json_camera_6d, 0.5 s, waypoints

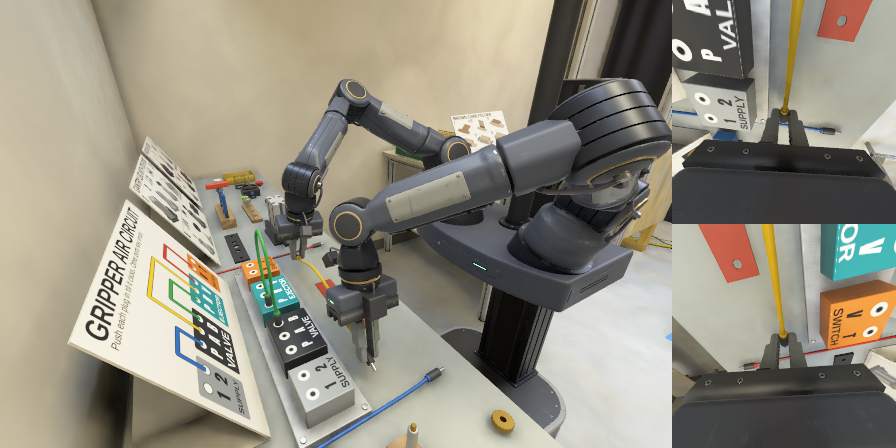R -102 79 812, -11 79 60, -93 12 -33, 12. L 52 214 515, 10 98 18, 87 -17 45, 12. Base. Camera 468, -4 -90 -42
{"right": {"position": [-0.102, 0.079, 0.812], "rotation": [0.338, 0.600, -0.725, -0.934, 0.122, -0.335], "gripper": 0.012}, "left": {"position": [0.052, 0.214, 0.515], "rotation": [-0.476, -0.116, 0.872, 0.874, -0.172, 0.454], "gripper": 0.012}, "base": [0.000, 0.000, 0.000]}

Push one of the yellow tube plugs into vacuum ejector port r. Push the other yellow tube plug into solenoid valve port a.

{"right": {"position": [-0.092, 0.063, 0.773], "rotation": [-0.086, 0.309, -0.947, -0.958, -0.285, -0.006], "gripper": 0.000}, "left": {"position": [0.041, 0.176, 0.523], "rotation": [-0.801, -0.339, 0.493, 0.549, -0.089, 0.831], "gripper": 0.000}, "base": [0.000, 0.000, 0.000]}
